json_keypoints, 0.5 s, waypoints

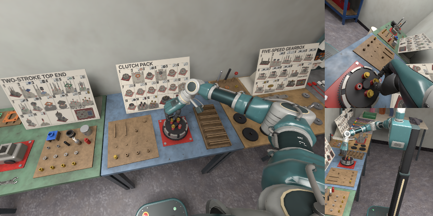R 505 -143 903, 0 -1 -100, -5 100 -1, 0, tips 15 36 124, 16 58 125, 6 44 66, -9 40 59, -21 40 53. Base. Head -11 53. Camera 126 -19 1527, 59 -11 -80, -19 -98 0
{"arm": {"points": [505.1, -140.9, 1023.1, 505.5, -152.7, 903.2, 504.5, -132.6, 902.9], "thumb": [15.1, 35.7, 124.3], "index": [16.2, 57.7, 125.1], "middle": [6.4, 44.0, 66.2], "ring": [-9.4, 40.0, 58.7], "little": [-21.2, 39.9, 53.2]}, "base": [0.0, 0.0, 0.000], "head": [-0.192, 0.924]}

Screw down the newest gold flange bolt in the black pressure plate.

{"arm": {"points": [504.2, -141.1, 1022.6, 497.6, -148.9, 902.6, 511.5, -133.9, 902.6], "thumb": [16.7, 47.5, 120.5], "index": [17.8, 47.2, 121.4], "middle": [6.4, 45.1, 62.7], "ring": [-10.1, 41.7, 55.8], "little": [-21.0, 40.3, 52.6]}, "base": [-0.7, 0.0, 0.000]}
